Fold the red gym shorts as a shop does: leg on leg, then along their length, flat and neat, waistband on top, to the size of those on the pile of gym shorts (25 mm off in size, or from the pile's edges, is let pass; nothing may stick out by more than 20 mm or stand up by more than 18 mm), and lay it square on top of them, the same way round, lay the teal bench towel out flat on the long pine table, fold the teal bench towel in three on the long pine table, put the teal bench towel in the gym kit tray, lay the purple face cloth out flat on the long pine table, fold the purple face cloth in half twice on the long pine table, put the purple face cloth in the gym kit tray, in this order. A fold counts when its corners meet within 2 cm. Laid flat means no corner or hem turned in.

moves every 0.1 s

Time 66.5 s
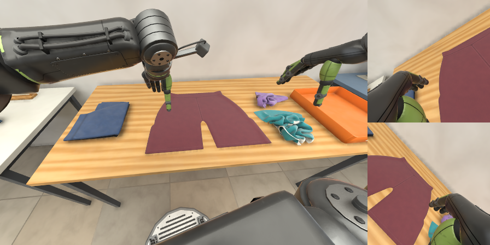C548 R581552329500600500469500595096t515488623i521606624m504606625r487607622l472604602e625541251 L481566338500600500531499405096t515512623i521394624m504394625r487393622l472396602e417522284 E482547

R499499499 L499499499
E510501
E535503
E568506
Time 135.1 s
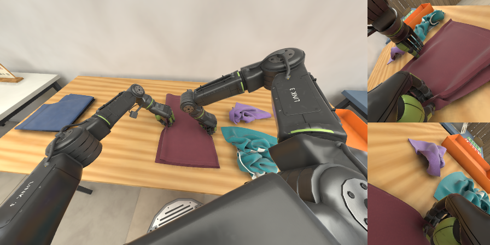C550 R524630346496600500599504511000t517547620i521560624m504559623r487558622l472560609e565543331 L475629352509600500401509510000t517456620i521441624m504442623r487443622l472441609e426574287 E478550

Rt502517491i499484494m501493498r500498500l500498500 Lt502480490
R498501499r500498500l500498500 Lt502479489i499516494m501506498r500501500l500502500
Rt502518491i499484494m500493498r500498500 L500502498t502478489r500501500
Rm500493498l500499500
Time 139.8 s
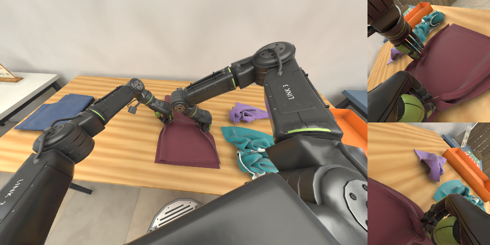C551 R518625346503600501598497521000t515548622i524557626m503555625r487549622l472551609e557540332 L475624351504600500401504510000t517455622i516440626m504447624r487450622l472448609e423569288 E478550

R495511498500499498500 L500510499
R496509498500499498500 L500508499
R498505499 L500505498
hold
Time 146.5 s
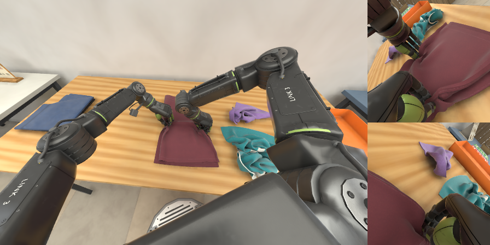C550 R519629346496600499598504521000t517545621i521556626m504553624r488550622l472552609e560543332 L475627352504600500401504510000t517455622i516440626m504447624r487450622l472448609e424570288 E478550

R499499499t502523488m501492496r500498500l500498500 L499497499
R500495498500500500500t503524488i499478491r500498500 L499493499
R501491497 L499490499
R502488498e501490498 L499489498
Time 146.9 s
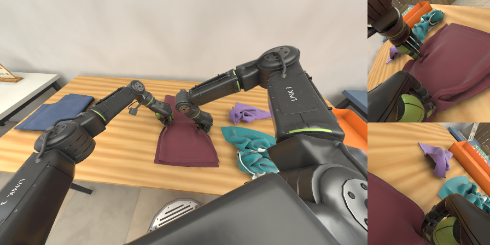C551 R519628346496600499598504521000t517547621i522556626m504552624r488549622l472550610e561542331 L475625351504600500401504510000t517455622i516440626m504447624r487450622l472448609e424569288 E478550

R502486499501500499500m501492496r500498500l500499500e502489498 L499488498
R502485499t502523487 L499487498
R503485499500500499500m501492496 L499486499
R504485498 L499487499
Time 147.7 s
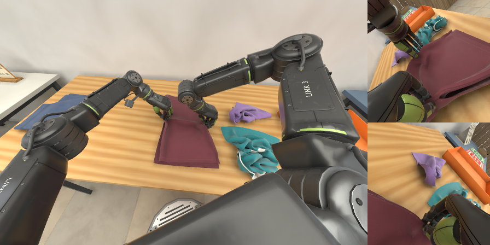C551 R522616346497600500598503521000t517547621i524556627m505552624r488547622l472549610e566535329 L474615351504600500401504510000t517455622i516440626m504447624r487450622l472448609e421564288 E478550

R504487498 L499488499
R503488499 L500489498
R504489499 L499490498
R504491499 L499491498
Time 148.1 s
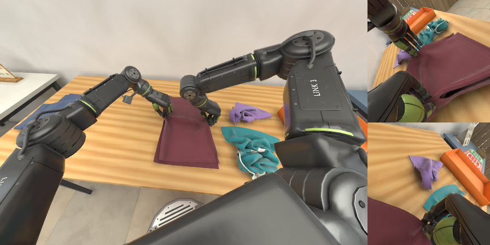C551 R524611346497600500598503521000t517547621i524556627m505552624r488547622l472549610e569533327 L474611351504600500401504510000t517455622i516440626m504447624r487450622l472448609e421562288 E478550

R502494498
hold
L499498499
R499499499
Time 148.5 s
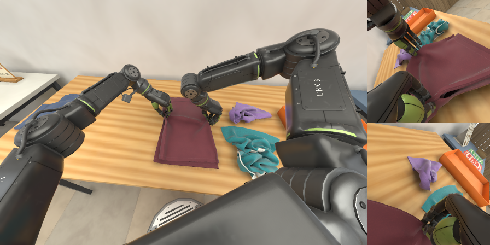C551 R525610346497600500598503521000t517547621i524555627m505552624r488547622l472549610e570532327 L474610351504600500401504510000t517455622i516440626m504447624r487450622l472448609e420562288 E478550

hold
L500499498
hold
R500503499 L499504498
R500513499 L499514499
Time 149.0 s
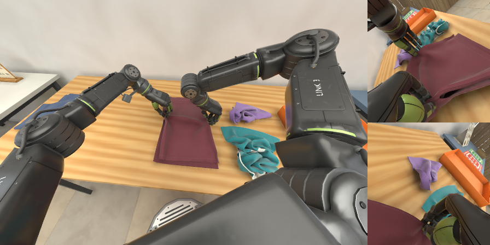C551 R525610346497600500598503521000t517547621i524556627m505552624r488547622l472549610e570532327 L474610351504600500401504510000t517455622i516440626m504447624r487450622l472448609e421562288 E478550

R499521499500500499500 L500521499
R499522499e491509505 L500522499
R500520499501500499500 L500521498
R500517499501500499500 L500518498
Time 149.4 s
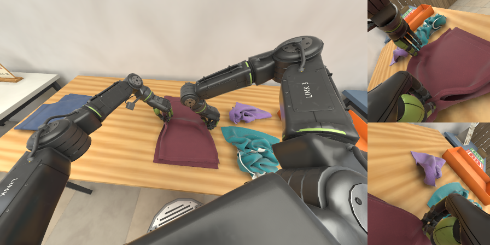C551 R525620346498600500598502521000t517547621i524556627m505552624r488547622l472549610e567537329 L474620351504600500401504510000t517455622i516440626m504447624r487450622l472448609e422567288 E478550

R500514499 L500516498
R500511499500500499500 L500513498
R500508499 L500510498
R499505499501500499500 L500506499
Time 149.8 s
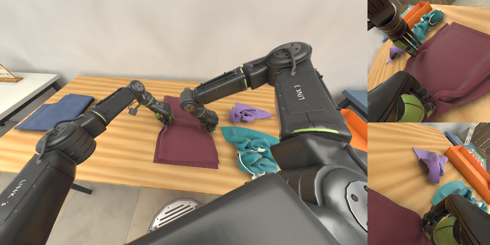C551 R525626346499600500598501521000t517547621i524556627m505552624r488547622l472549610e565540330 L474626351504600500401504510000t517454622i516440626m504447624r487450622l472448609e424571287 E478550

R499502499501500499500t502521489i496480491m500493496r500501500l500501500 L500503499
R500500499500499499500t500509496i496489495m500498499r500505500l499505500
R501498499t499490502i499503498m499509500r500514500l499514500
R501496498500499500500t499482503i502508499m500512501r500517500l499517501
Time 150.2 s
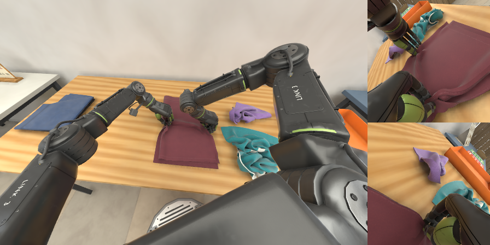C550 R525626346501600500598499522000t516547621i521558626m504553624r488552622l471554610e564540330 L475627352504600500401504510000t517454622i516440626m504447624r487450622l472448609e425571288 E478550

R501495498500498500500t499480504m500513502r500510500l500512500
R501495499t499479502i500512500m500513501r500509499l501510500
R500495499500496500500t500489501r500509500l501507499
R499496499500491500500t500492500i500508500m500508500r500510500l501509499
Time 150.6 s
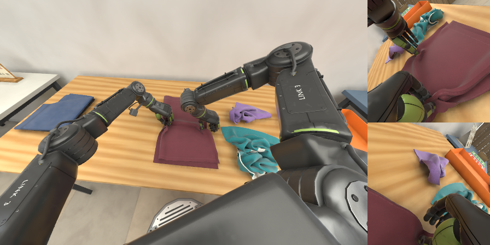C550 R526625346500600500597500526030t515524625i521569625m504569625r488566621l472569610e566539330 L475627352504600500401504510000t517454622i516440626m504447624r487450622l472448609e425571288 E478550

R500496499500487500500t500495500i500506500m500506500r500509500l501508499
R500496499500485500500t500495500i500506500m500506500r500507500l500507500
R499496499501485500500t500493500i500507500m500507500r500508500l500508500
R499496498501485500500l500505500e508501498
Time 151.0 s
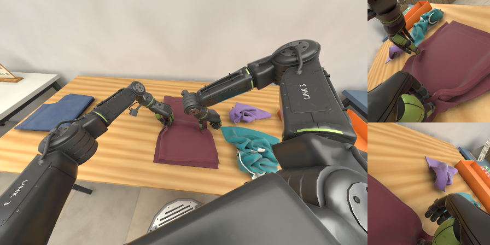C550 R526624346500600500589500545044t515518625i521576625m504577625r487577622l472579609e568538329 L475627352504600500401504510000t517454622i516440626m504447624r487450622l472448609e425571288 E478550

R499495498500485500500t500493500i500507500m500507500r500507500l501504500e512503497
R499495499500485500500l500503500
R499496499500485500500t500493500i500507500m500506500r500506500l500505501
R498495499500485500500e513505496 L499499498
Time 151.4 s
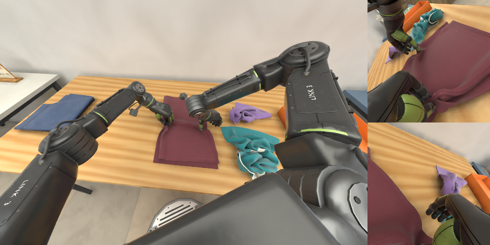C550 R525622346500600500577499564058t515511625i521584625m504584625r487584622l472585609e573538328 L475627352504600500401504510000t517454622i516440626m504447624r487450622l472448609e425571288 E478550

R498496499500486500500t500493500i500506500m500506500r500506500l500505499e515508496
R499496499500486500500l500505498
R498495499500485500500t500493500i500506500m500507500r500507500l500507497
R497495499500485500500l500507498
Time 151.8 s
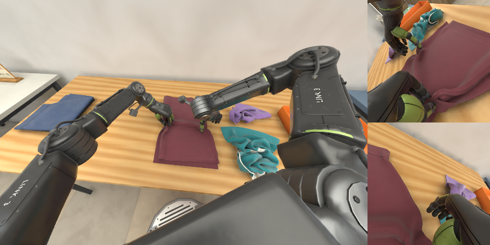C550 R525621346500600500561500579071t515504625i521590625m504590626r487590622l473589609e578540326 L474627352504600500401504510000t517454622i516440626m504447624r487450622l472448609e424571287 E478550

R498495499500485500500t500493500i500507500m500507500r500507500l500507498
R498495499500485500500m500504500l499507497e516505493
R497495499501486500500t500494500i500506500m500506500r500506500l499506497e514507494
R497495499500486501500
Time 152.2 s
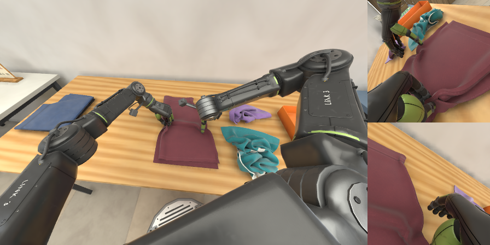C550 R524619346501600500542499591086t514496625i521597625m504597626r487597622l473595607e584541323 L474627352504600500401504510000t517455622i516440626m504447624r487450622l472448609e424571288 E478550

R497495500500485501500t501494499i500503500m500506499r500506500l499506497
R497495499500485500500i500504500m500504500l499506497e514505492
R496494499500485500500t500494499i500506499m500507500r500506500l499508496e513507492
R496495499500485500500t500496499e512504492
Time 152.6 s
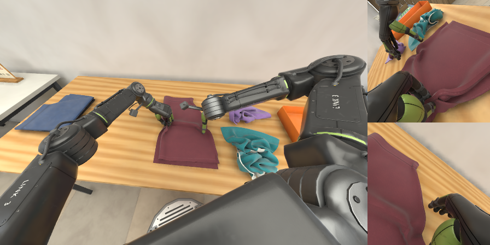C550 R522618346500600500521500598096t515490624i521603625m504603625r487604622l472599605e590543320 L474628352504600500401504510000t517455622i516440626m504447624r487450622l472448609e424571288 E478550

R497496499501488500500m500503500e510502493
R498497499
R499498499
hold
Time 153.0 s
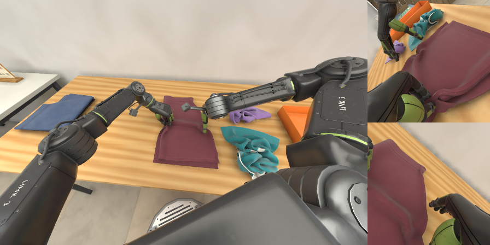C550 R522616346501600501510499599096t515488623i521605624m504606626r487607622l472604602e592543318 L474627352504600500401504510000t517455622i516440626m504447624r487450622l472448609e424571288 E478550

hold
R497503500
R494508502
R492511503
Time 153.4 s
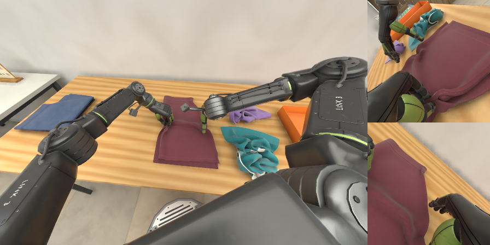C550 R520618347500600501510499599096t515488623i521605624m504606626r487607622l472604602e590543319 L474627352504600500401504510000t517455622i516440626m504447624r487450622l472448609e424571288 E478550

R492512503
R494513502
R495512501
R497512501
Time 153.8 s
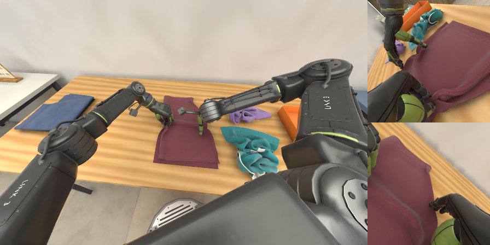C550 R518624348500600500510499599096t515488623i521605624m504606625r487607622l472604602e587546322 L474627352504600500401504510000t517455622i516440626m504447624r487450622l472448609e424571288 E478550

R499511500
R499510499
R499508499500500500500
R500507499
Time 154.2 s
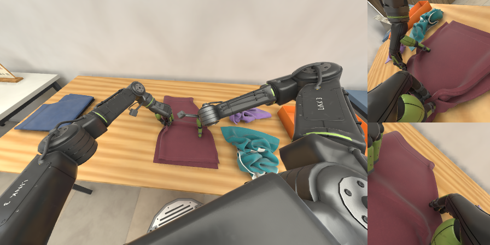C550 R517629348500600500510500599096t515488623i521605624m504606625r487607622l472604602e585548323 L474627352504600500401504510000t517455622i516440626m504447624r487450622l472448609e424571288 E478550

R500505499
R500505498
hold
Ri500501500m501501500
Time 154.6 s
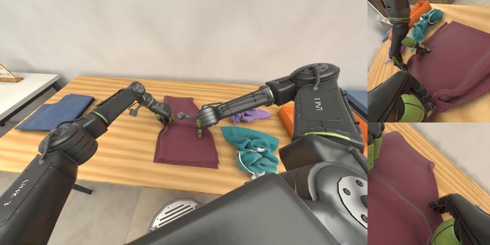C550 R517629349500600502510498599096t514487623i521605624m503606625r487607622l472604602e585549324 L474627352504600500401504510000t517455622i516440626m504447624r487450622l472448609e425571288 E478550

hold
hold
Rt501503501i500499500m501498501r500498500l500499501
Rt501504501
R500503498t501507503i500499501r500493500l500495503
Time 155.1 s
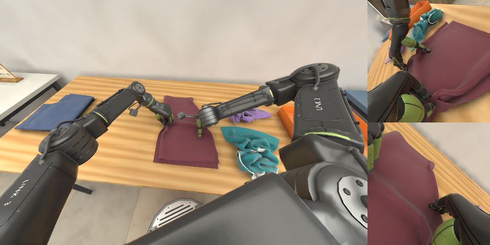C550 R517629349500600502510498599096t514487623i521603625m504606625r487605622l472603603e585549324 L474627352504600500401504510000t517455622i516440626m504447624r487450622l472448609e425571288 E478550

Rt501512503i500498501m500497501
Rt501517504i500495502m500495501
Rt501523504i500490503m500493501r500498500
Rt501530503i500486503m501490501
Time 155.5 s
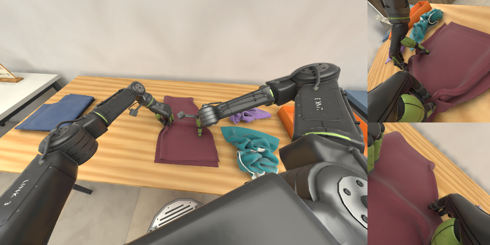C550 R517629349500600501510499599088t514497625i521598627m503603625r487599622l472599605e585549324 L474627352504600500401504510000t517455622i516440626m504447624r487450622l472448609e425571288 E478550

Rt502536501i499484503m501489501
Rt502532499i499486502r500499500
Rt503526497i499488501m500493500r500497500l500498501
Rt502519496i500490500m500495500
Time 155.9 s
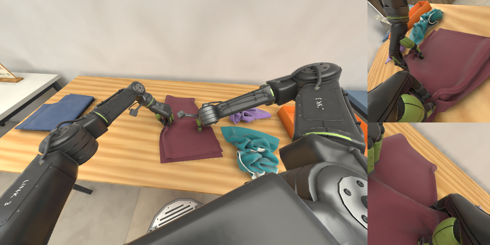C550 R517628349500600501510499599049t515526626i520587628m504593626r487597622l472598606e585548324 L475627352504600500401504510000t517455622i516440626m504447624r487450622l472448609e425571288 E478550

Rt503522491i500478495m500480498r500489500l501490504
Rt502513494i500481495m500483498r500488500l501490503
Rt500495499i500491497m500492499r500492500l500494502
Rt498472505i500511500m500508501r500501500l500501500
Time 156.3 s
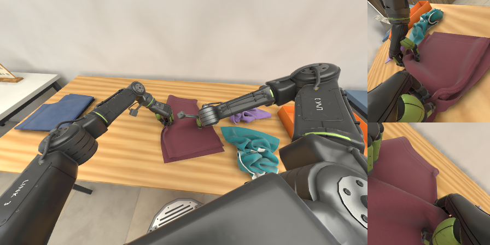C550 R517629349500600502510498599025t517536621i521574625m504578624r487586622l473589609e585549323 L474627352504600500401504510000t517455622i516440626m504447624r487450622l472448609e425571288 E478550

R501504496t498464504i500517501m500513501r500505500
Rt499467502i501518501m500514501r500505500
Rt500471499i501514499m500511500l500502499
Rt500477498i501509499m500507500
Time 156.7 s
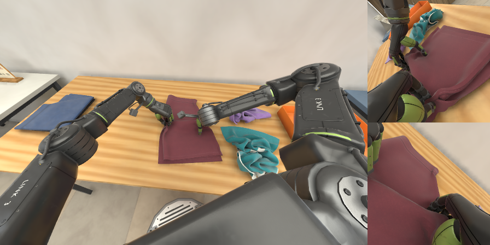C550 R517629349500600501510499599076t515501624i521592625m504592625r487591622l472592608e585549323 L474627352504600500401504510000t517455622i516440626m504447624r487450622l472448609e425571288 E478550

Rt500484498
Rt500501500i500500501m500501501r500495500l500497501
Rt501520502i500491501m500496501
Rt501535500i499484500m500492500
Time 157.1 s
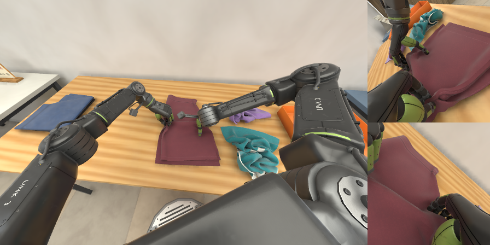C550 R517629349500600502510498599077t515500624i521592626m504592625r487587622l472590609e585549324 L474627352504600500401504510000t517455622i516440626m504447624r487450622l472448609e425571288 E478550

Rt502542497i499479500m500489500
Rt503536495i499482499m500489499r500498500l500497500
Rt502525494i500484498m500487499r500490500l500490500
Rt501509497r500490500l500489500
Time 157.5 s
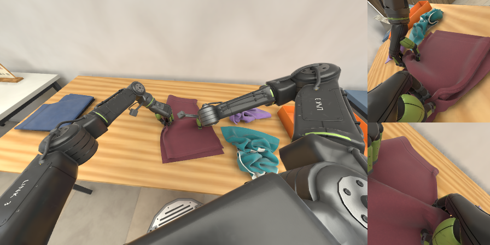C550 R517629349500600502510498599024t517537620i520575625m504578624r487581622l473583609e585549323 L475627352504600500401504510000t517455622i516440626m504447624r487450622l472448609e425571288 E478550

Rt499493501i500496499m500497500r500495500l500496500
Rt499478504i500507500m500506501r500504500l500505500
Rt498473504i500511501m500509502r500507500l501505500
Rt499475503i501512501m500509502
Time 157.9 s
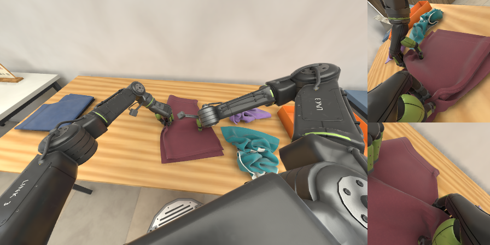C550 R517629349500600502510498599045t515521623i520579625m504581625r487583622l473584609e585549324 L474627352504600500401504510000t517455622i516440626m504447624r487450622l472448609e424571288 E478550

Rt499478501i501511501m500508501l500503500
Rt500482500i501508500m500506501
Rt500486499
Rt500494500r500498500l500497500
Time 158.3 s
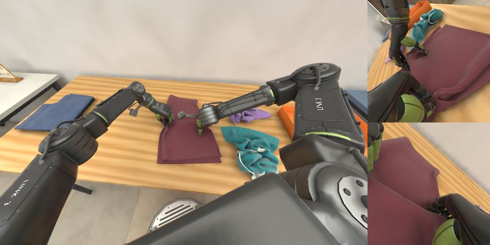C550 R517629349500600501510499599069t515502624i521587625m504585625r487585622l473587609e585549324 L474627352504600500401504510000t517455622i516440626m504447624r487450622l472448609e425571288 E478550

Rt501512500i500495500m500498500r500495500l500495500
Rt501528499i499488500m500495500
Rt503539494i499482499m500491499
Rt503536492i499482498m500491499l500499500
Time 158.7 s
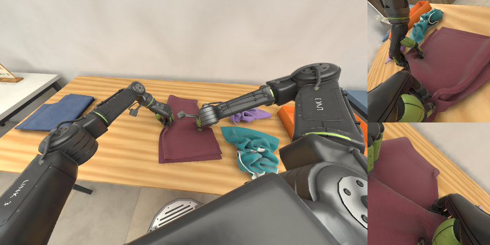C550 R517629349500600501510499599033t516529622i520576625m504579624r487580622l473582609e585549324 L474627352504600500401504510000t517455622i516440626m504447624r487450622l472448609e425571288 E478550

Rt502524494i500484498m500489499r500493500l500493500
Rt500505500i500490499r500490500l500490500
Rt499495503i500494500m500494501r500489500l500490500
Rt499493503r500492500l500492500
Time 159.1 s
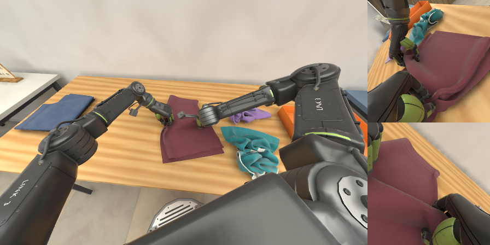C550 R517629349500600502510498599018t517538621i520570625m504571624r487570622l473572609e585549323 L474627352504600500401504510000t517455622i516440626m504447624r487450622l472448609e424571288 E478550

Rt499493503i500497500r500494500l500494500
Rt499493502
Ri500498500
Rt499495501r500498500l500498500
Rt499495501i500499500l500499500
hold
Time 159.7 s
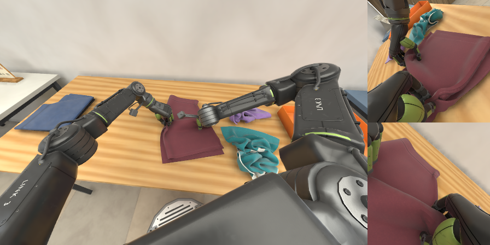C550 R517629349500600502510498599024t516531623i520570625m504570625r487564622l473566609e585549323 L474627352504600500401504510000t517455622i516440626m504447624r487450622l472448609e424571288 E478550

Rt499495501
hold
Rt500497501
Rt500504500i500495500m500497500
Rt501512497i500491498m501494499
Rt502518494i500488497m501493498
Rt502518493i500487496m500493498r500499499l500499500
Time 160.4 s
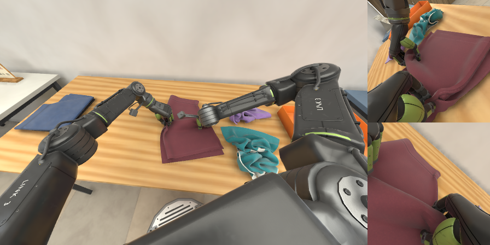C550 R517629349500600502510498599014t516537622i521566624m504566624r487564622l473566609e585549323 L474627352504600500401504510000t517455622i516440626m504447624r487450622l472448609e424571288 E478550

Rt501516494i500488497m500494499r500498499l500498500
Rt501516493i500488497m500494499
Rt501519492i500486497m500494499r500498500l500498500
R501503497t501520491i499486496m500493498r500498500l500498500
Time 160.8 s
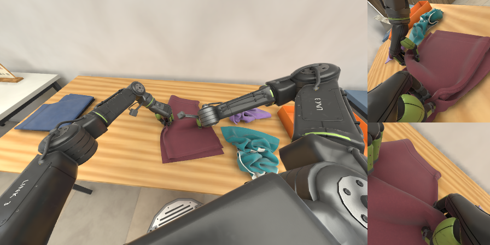C550 R517629349500600501510499599006t517541621i521562624m504563623r487562621l473564609e585549323 L474627352504600500401504510000t517455622i516440626m504447624r487450622l472448609e424571288 E478550

R501502497t502520490i499486495m500493498r500497500l500497500
Rt502521490i499485495m500493498r500497500l500497500
hold
Ri500485495m501493498r500498500
Rt502522489i500484495m501492498r500498500l500499500
Rl500499500
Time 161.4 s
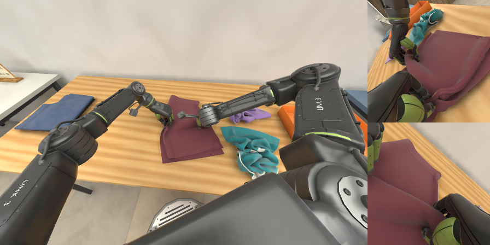C550 R517629349500600501510499599005t518541621i521561624m504561624r487559622l473560609e585549323 L475627352504600500401504510000t517455622i516440626m504447624r487450622l472448609e424571288 E478550

Rr500498500
R500502497t501524488i499484494r500498500l500498500
Rm500492497
hold
Rr500498500
Ri499483494
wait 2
R501498498m500492497l500499500 L500495499e500494501
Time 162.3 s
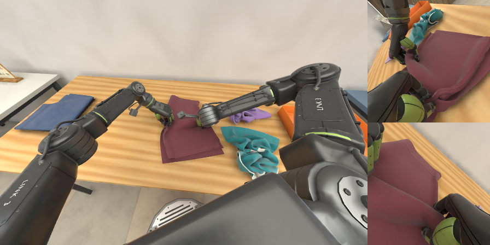C550 R517629349500600501510499599004t517541622i520560625m504560624r487557622l473558609e585549323 L474627352504600500401504510000t517455622i516440626m504447624r487450622l472448609e424571288 E478550

R501493499t502525488 L500490499
R501488500r501498499 L499486500
R501484500i500483494e504491497 L499484499
R500482499m501492497e505490497 L499482499
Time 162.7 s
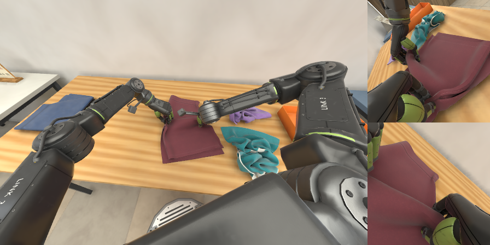C551 R518625349500600500510500599004t517541622i521560625m504559624r488556622l472557609e587546322 L474623352504600500401504510000t517455622i516440626m504447624r487450622l472448609e423568288 E478550

R500482498t502526487r500498500l500499500e504491497 L499481499
R501481498i498482493m501491497e505492496 L499481499
R501481499e505492496 L500481499
R501481499r500498499l500499500 L500481499
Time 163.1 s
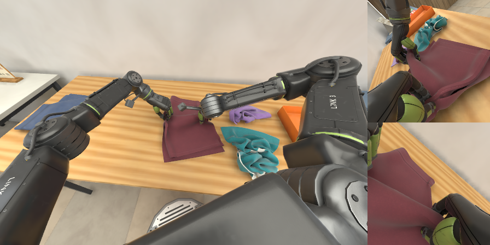C551 R518618349500600501510499599003t517541622i520560625m504558624r487556622l472556609e589543320 L474615352504600500401504510000t517455622i516440626m504447624r487450622l472448609e422564288 E478550

R501481498 L500481499
R501482498 L499483498
R501484499 L499483498
R501486499 L499485499
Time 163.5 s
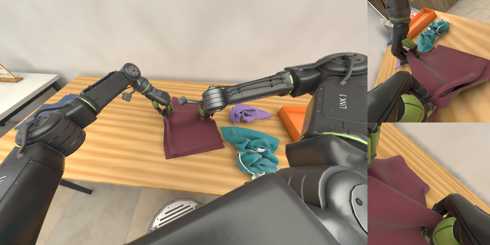C551 R519611349501600501510499599003t517541622i519560625m504558624r487555622l472556609e591541319 L474608352504600500401504510000t517455622i516440626m504447624r487450622l472448609e421561288 E478550

R501487499 L499488499
L499493498
R500497498t502527487 L499496498
hold
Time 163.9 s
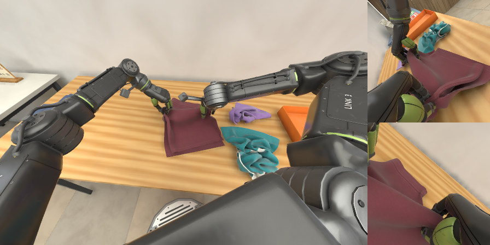C551 R519608349501600501510499599003t517541622i519560625m504558624r487555622l472556609e591540318 L474605352504600500401504510000t517455622i516440626m504447624r487450622l472448609e421559289 E478550

Ri501481493m500491497r500498500
Rt502527486
Rl500499500
Rt501528486
R499498499i498481492r500498499
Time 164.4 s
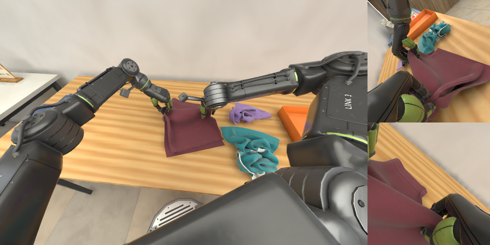C551 R519608349501600500510499599003t518541623i522560626m504558625r487554622l472555609e592540318 L474605352504600500401504510000t517455622i516440626m504447624r487450622l472448609e421559289 E478550

Rm501490495
hold
Rt501529485
R500494499500499501500m500490496 L500494498
R501489499 L500489498501499501500
R501486498 L499484499
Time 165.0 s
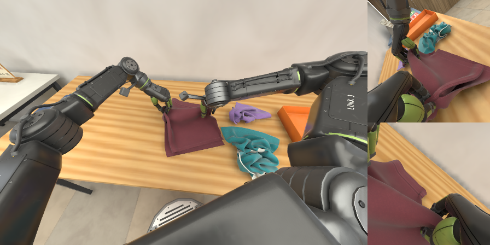C551 R520606349500600500509500600003t518541623i522560626m504558625r487554622l472555609e593539317 L474603352504600500400503509000t517455622i516440626m504447624r487450622l472448609e421558288 E478550

R500485498500499500500i498480492r501498500l500499500 L499483498500499501500
R500484499e502492496 L499482498
R500482499500499500500 L499481498500499501500
R500481499500499500500 L499480498
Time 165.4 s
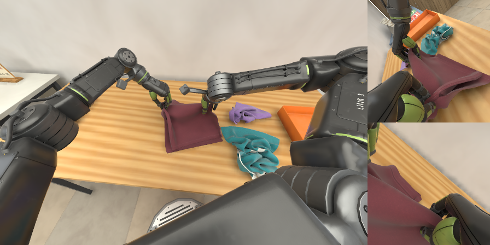C551 R520599349500600500508500600003t519540623i524559626m504558626r488554623l472554609e594536315 L474596352502600500400502508000t517455622i516440626m504447624r487450622l472448609e420554289 E478550

R500480500500499500500t501530485r500497499e502498497 L499479498500499501500e501485500
R500480500500498500500e502494496 L498478498500499501500
R500479499501497500500m501489495 L498477498501499501500
R498477500501496500500i496480492l500499500 L498476498501498501500
